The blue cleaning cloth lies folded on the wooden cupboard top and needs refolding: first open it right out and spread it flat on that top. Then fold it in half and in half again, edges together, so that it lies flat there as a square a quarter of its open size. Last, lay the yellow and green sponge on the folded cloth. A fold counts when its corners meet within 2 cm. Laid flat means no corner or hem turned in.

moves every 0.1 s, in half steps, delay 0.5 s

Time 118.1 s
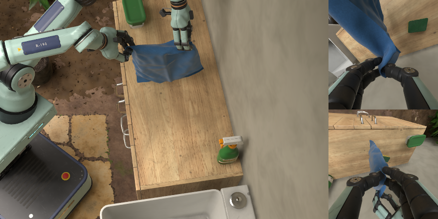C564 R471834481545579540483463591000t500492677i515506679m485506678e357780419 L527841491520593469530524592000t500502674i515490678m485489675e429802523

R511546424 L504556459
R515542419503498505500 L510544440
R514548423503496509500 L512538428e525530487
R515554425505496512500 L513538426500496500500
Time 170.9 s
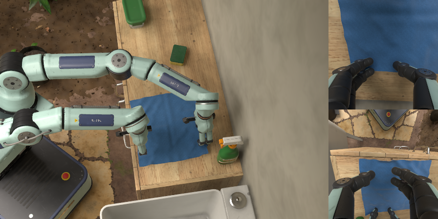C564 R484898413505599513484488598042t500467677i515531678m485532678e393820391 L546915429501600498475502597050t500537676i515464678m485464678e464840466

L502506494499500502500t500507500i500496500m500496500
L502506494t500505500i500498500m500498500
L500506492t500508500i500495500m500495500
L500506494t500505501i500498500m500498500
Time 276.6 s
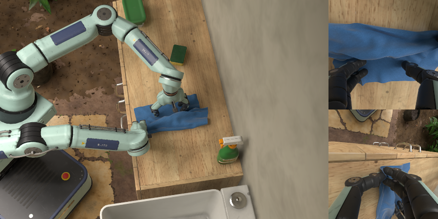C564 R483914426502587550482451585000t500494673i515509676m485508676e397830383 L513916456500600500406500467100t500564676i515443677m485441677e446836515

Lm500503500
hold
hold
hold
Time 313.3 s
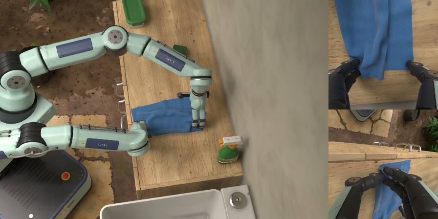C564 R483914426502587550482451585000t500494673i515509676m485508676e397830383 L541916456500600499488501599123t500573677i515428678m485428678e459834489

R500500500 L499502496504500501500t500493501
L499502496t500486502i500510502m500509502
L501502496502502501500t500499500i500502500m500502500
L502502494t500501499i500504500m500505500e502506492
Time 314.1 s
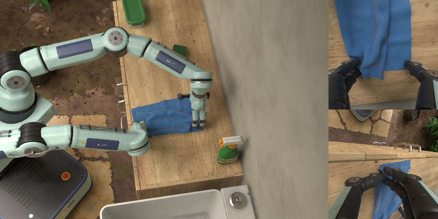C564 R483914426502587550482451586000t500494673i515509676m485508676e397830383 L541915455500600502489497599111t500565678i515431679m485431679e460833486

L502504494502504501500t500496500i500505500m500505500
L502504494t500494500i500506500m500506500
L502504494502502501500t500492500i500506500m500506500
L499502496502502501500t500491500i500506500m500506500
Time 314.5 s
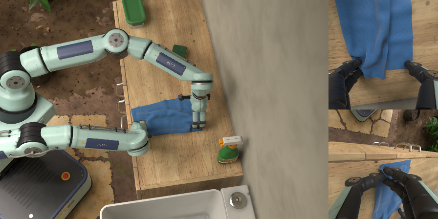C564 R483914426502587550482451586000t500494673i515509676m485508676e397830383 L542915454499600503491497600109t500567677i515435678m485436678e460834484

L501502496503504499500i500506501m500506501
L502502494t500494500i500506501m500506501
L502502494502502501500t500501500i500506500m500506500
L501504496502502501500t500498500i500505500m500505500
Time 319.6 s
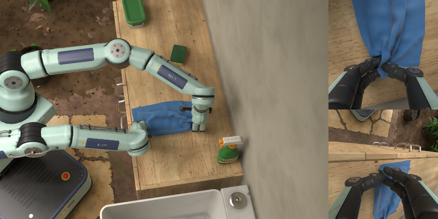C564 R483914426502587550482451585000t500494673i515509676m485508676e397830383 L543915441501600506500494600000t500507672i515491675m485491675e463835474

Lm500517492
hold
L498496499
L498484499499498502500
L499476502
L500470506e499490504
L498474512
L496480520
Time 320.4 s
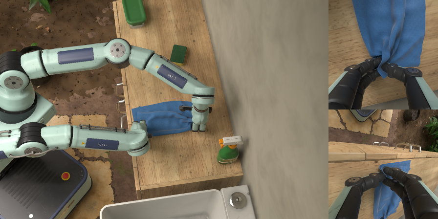C564 R483914426502587550482451586000t500494673i515509676m485508676e397830383 L543915441501600505500495600000t500506672i515491676m485491676e463834474

L496486518
hold
hold
hold
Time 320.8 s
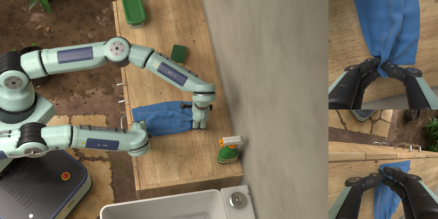C564 R483914426502587550482451585000t500494673i515509676m485508676e397830383 L543910442500600505499495600000t500506673i515491676m485491676e462832475

L501504490502500501500
L504512480504500501500
L505520478506500500500
L503526484
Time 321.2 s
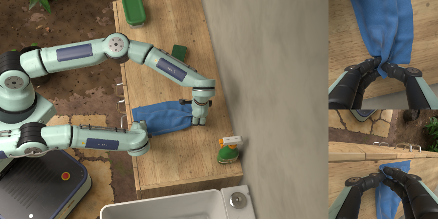C564 R483914426502587550482451585000t500494673i515509676m485508676e397830383 L542908445500600505499495600000t500506673i515491676m485491676e462831477

L500526494
L500522500m500517492
L501512504502500501500t500488494i500512495m500512495
L500504508506500500500t500500501i500502500m500502500
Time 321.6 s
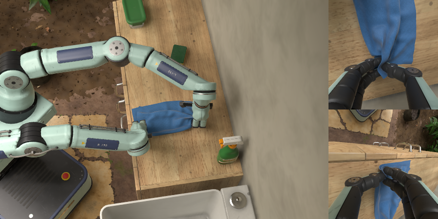C564 R483914426502587550482451585000t500494673i515509676m485508676e397830383 L543910441499600507499493600000t500506673i515491676m485491676e463832473

L499498510506500500500t500513504i500491502m500491502
L500498508504498499500t500510504i500494502m500494502
L500498506504498499500t500512503i500491502m500491502
L499498504504498501500t500504501i500497501m500497501
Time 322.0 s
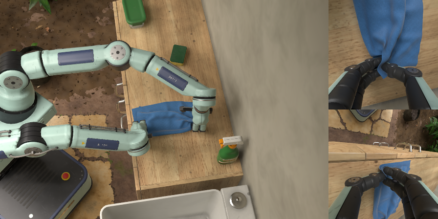C564 R483914426502587550482451586000t500494673i515509676m485508676e397830383 L543915441499600509499491600000t500506673i515491676m485491676e463835471

L499498504504498501500t500504500i500495500m500495500
L498498506502496501500t500500499i500499500m500499500
L498498508t500504500i500496500m500496500
L498498508500498500500t500501500i500499500m500499500
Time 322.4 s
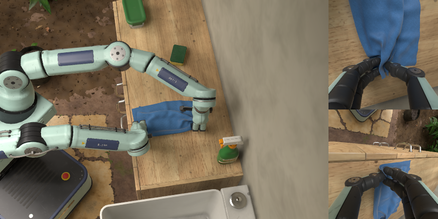C564 R483914426502587550482451586000t500494673i515509676m485508676e397830383 L543915443500599513498487599011t500518677i515484678m485484678e463834471

L498500508500498500500t500504500i500496500m500496500
L500500506500496500500t500501500i500499500m500499500
L500498506t500504500i500496500m500496500
L498498506500498500500t500501500i500499500m500498500
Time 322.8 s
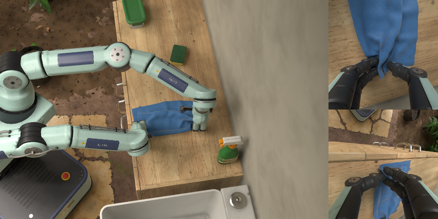C564 R483914426502587550482451586000t500494673i515509676m485508676e397830383 L543914444499599514496486599018t500521677i515480678m485481678e463834470

L498498506498498499500t500504500i500496500m500495500
L498498506498496499500t500501500i500499500m500499500
L498498508t500504500i500496500m500496500
L498498508500498500500t500501500i500499500m500499500
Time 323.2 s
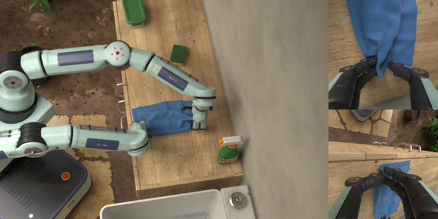C564 R483914426502587550482451586000t500494673i515509676m485508676e397830383 L543914446499599514494486599024t500524677i515477678m485478678e463833471

L500500508500498500500t500504500i500496500m500496500
L498500506498496499500t500501500i500499500m500499500
L498502506494496500500t500504500i500496500m500496500
L498502508492498500500t500501500i500499500m500499500e493508527
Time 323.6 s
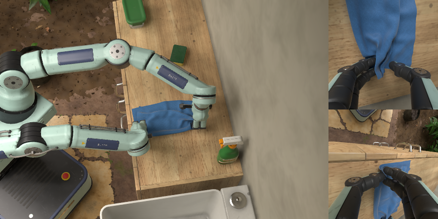C564 R483914426502587550482451585000t500494673i515509676m485508676e397830383 L542914447499599513492487599030t500527677i515474678m485474678e463833473

L498502508490498499500t500504500i500496500m500496500
L498502508490498499500t500507500i500493500m500494500
Lt500510500i500490500m500489500
Lt500511500i500489500m500489500
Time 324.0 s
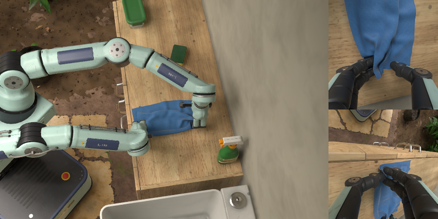C564 R483914426502587550482451585000t500494673i515509676m485508676e397830383 L542914448498599511490489599036t500530677i515471678m485471678e462833475

Lt500511500i500489500m500489500
L500500500
hold
hold
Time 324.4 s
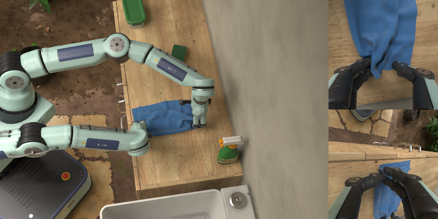C564 R483914426502587550482451586000t500494673i515509676m485508676e397830383 L542914450499600505489495599050t500538677i515464678m485464678e461834480

L499504504498498499500t500502500i500498500m500497500
L498506508494496498500t500501500m500498500
L497508510489498496500t500504500i500496500m500495500
L498508508486500498500t500503500i500496500
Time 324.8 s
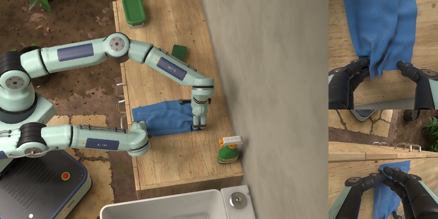C564 R483914426502587550482451586000t500494673i515509676m485508676e397830383 L542914450499600505489495599071t500548677i515454678m485454678e461834480

Li500496500m500496500
Lt500502500i500497500
L499506502t500504500i500497500m500498500
Li500499500
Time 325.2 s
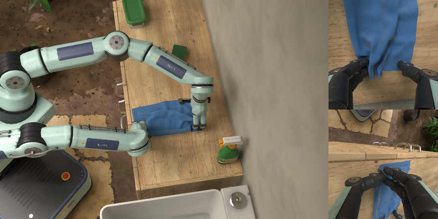C564 R483914426502587550482451585000t500494673i515509676m485508676e397830383 L542915451500600501487499599075t500550677i515452678m485452678e460835485

L498506506t500507500i500497500m500497500
L498504508t500505500i500499500m500499500
L498504508t500508500i500496500m500496500
L500504508t500505500i500498500m500498500
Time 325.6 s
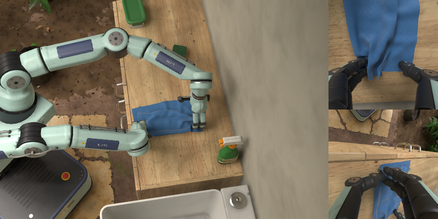C564 R483914426502587550482451585000t500494673i515509676m485508676e397830383 L542915451501600498487502599081t500552677i515448678m485448678e460835487

L500504506t500507500i500495500m500495500
L500504506i500498500m500498500
L498504506t500508500i500495500m500495500
L498504508500500500500t500504500i500498500m500498500
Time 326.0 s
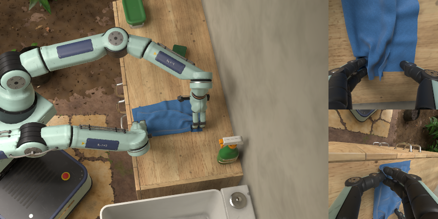C564 R483914426502587550482451585000t500494673i515509676m485508676e397830383 L541916452500600498487502599089t500557676i515446678m485446678e460835487

L498504508t500507500i500495500m500495500
L500504506t500503500i500498500m500498500
L500504506t500506500i500494500m500494500
L500504506t500503500i500496500m500497500
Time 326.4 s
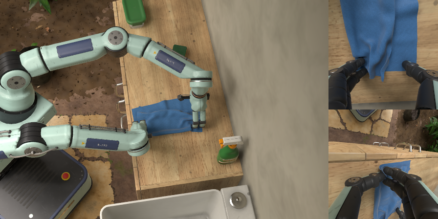C564 R483914426502587550482451585000t500494673i515509676m485508676e397830383 L541916453500600498487502599098t500563676i515442678m485442678e459835488

L498504508t500506499i500493499m500495499
L498504508t500504499i500495499m500499499
L500504506t500507499i500492499m500496500
L500504506t500509499i500490499m500494500
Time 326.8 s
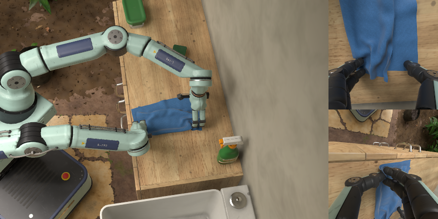C564 R483914426502587550482451585000t500494673i515509676m485508676e397830383 L541916454500600498487502599106t500567677i515439678m485438678e459835489

Li500490499
L499502502i500491500m500496500
L500488500500500500500t500504500
L500472500
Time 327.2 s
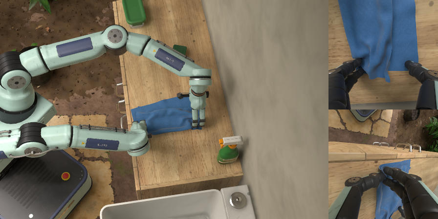C564 R483914426502587550482451585000t500494673i515509676m485508676e397830383 L541916456500600498487502599113t500570676i515433678m485435678e459835490

L500460500t500498501i500502500e497482501
L499456497t500495501i500505500e497482501
L498472499t500495501i500505500m500501500
Li500504500
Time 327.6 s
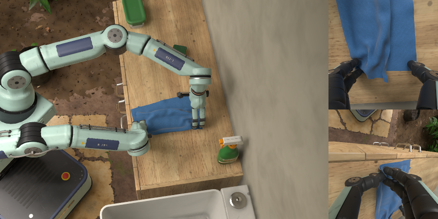C564 R483914426502587550482451586000t500494673i515509676m485508676e397830383 L541915456500600498487502599128t500577675i515424678m485429678e459834490

L500500500t500498500
hold
hold
L504500499t500498500i500504500m500503500
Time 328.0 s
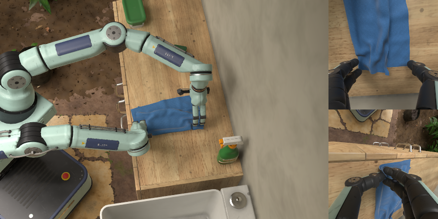C564 R483914426502587550482451585000t500494673i515509676m485508676e397830383 L541907456501600498487502599124t500574676i515427678m485429678e458830490

L510500501500502500500t500495500i500508500m500507500
L515500500500504500500t500492500i500510500m500510500
L515500500500506500500t500490500i500511500m500511500
L512500502t500492500i500511500m500511500
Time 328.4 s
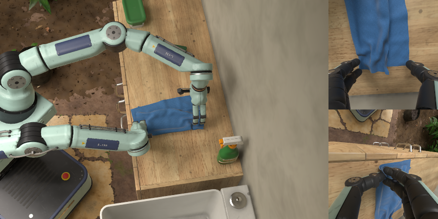C564 R483914426502587550482451586000t500494673i515509676m485508676e397830383 L541907456500600498487502599120t500572676i515429678m485429678e458830490

L512500502502504501500t500494500i500511500m500511500
L515498500503504499500t500494500i500511500m500511500
L515498500503504499500t500493500i500511500m500511500
L514500502500504500500t500492500i500512500m500511500
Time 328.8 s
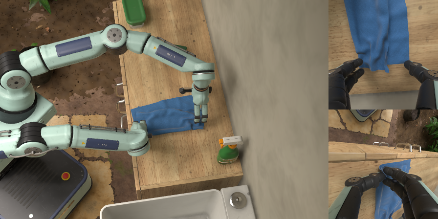C564 R483914426502587550482451586000t500494673i515509676m485508676e397830383 L543907456500600498490502599102t500564676i515440678m485439678e459831487

L514500502500504500500t500491500i500511500m500512500
L512500502500504500500t500490500i500505500m500505500
L511500499502504501500t500490500i500504500m500505500
L508500500t500490500
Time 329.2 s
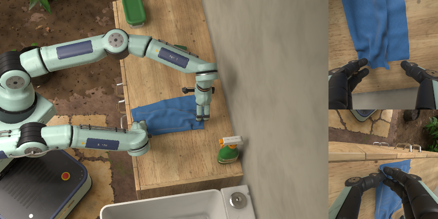C564 R483914426502587550482451586000t500494673i515509676m485508676e397830383 L546907457500600499492501600081t500556676i515453678m485453678e461832482

Lt500494499i500506499m500507499
L500500500501500498500t500499500i500501500m500501500
Lt500498500
Lt500493499i500504500m500504499
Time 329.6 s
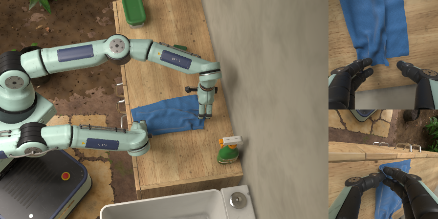C564 R483914426502587550482451586000t500494673i515509676m485508676e397830383 L549908457499600499495501600060t500544676i515462678m485462678e462834476

L500498500t500484497i500511498m500511498
Lt500501500i500499500m500499500
Lt500506502i500495501
L501498503t500508502
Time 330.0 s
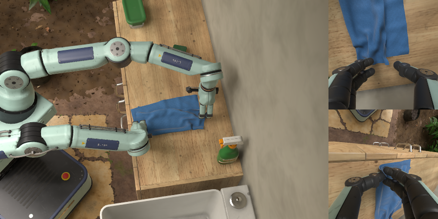C564 R483914426502587550482451586000t500494673i515509676m485508676e397830383 L549908457500600499496501600051t500539676i515465678m485465678e462834476

hold
L500500500
hold
hold
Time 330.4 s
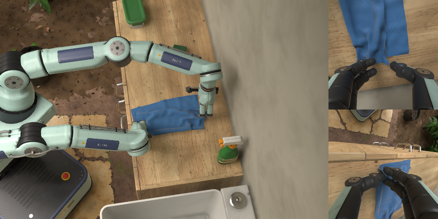C564 R483914426502587550482451586000t500494673i515509676m485508676e397830383 L549908457500600499496501600044t500534676i515467677m485468677e462834476

hold
L501516496i500499500m500499500
L502532494500498500500
L501540496
L501532498
L500518500500500500500
